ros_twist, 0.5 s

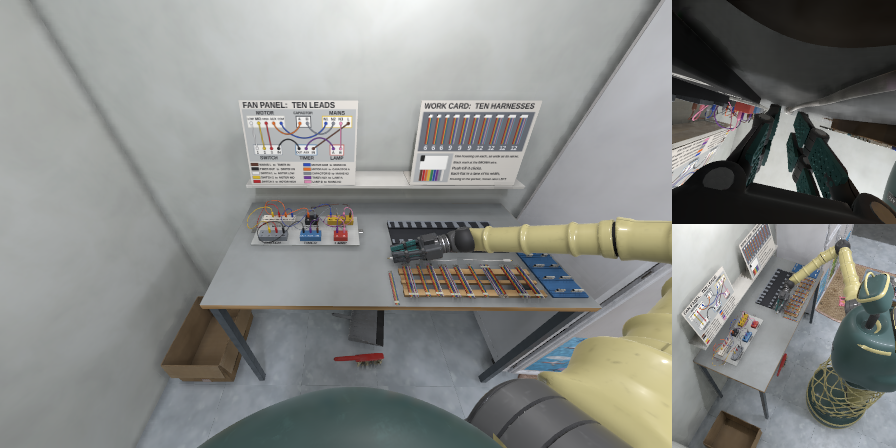R 590 -410 32, 31 89 -32, -94 33 1, 21. Base. Head -18 40. Camera 131 -28 638, 73 -24 -64, -31 -95 0

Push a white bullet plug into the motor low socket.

twist: {linear: {x: 0.000, y: -0.001, z: -0.005}, angular: {x: 0.00, y: 0.00, z: -0.02}}
gripper: {position: 0.000}
cmd_vel: {linear: {x: 0.000, y: 0.000}, angular: {z: 0.000}}
head: {pan: 0.00, tilt: 0.00}
